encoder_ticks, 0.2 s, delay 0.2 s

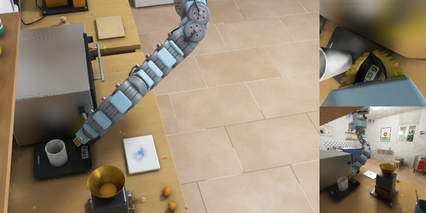R joints -19 16 31 7 1 -31 96, 558 -441 29, -28 -50 -82, -78 62 -11, 0. Torso joints 307. Base. Camera 1571 -146 1245, -70 2 -71, 3 100 -1
1828,2231,2402,2128,2062,1699,3142,0,307,0,0,2048

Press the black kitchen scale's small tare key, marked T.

1823,2229,2405,2128,2070,1698,3142,0,307,0,0,2048
